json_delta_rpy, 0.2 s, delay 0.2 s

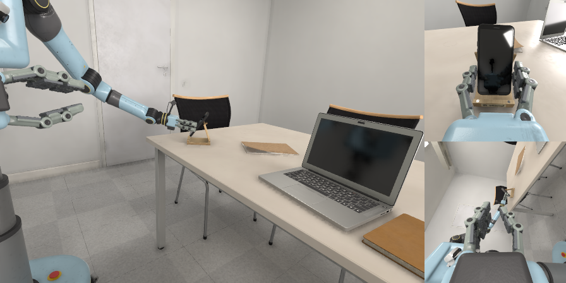R 501 -199 298, 29 96 -3, 20 -9 -98, 20. L 528 628 90, 97 16 -17, 16 -99 1, 71. Camera 757 -522 341, -11 96 -27, 99 13 5

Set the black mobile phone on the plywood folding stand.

{"left": {"position": {"x": -0.2, "y": -0.2, "z": -3.7}, "rotation": {"roll": 0.1, "pitch": -2.2, "yaw": -0.3}, "grip": 0.60}}
